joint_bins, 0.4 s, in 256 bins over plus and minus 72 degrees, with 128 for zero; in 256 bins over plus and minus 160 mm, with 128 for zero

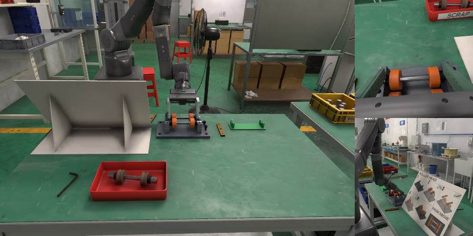R joints -42 60 109 -124 44 -12, 520 289 79, 77 -8 -63, -10 -99 0, 106. Torso joints 532. Base. Camera 1335 141 504, -88 13 -46, 14 99 2

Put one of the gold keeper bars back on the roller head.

125 123 128 135 126 121 152 128 128 128 128
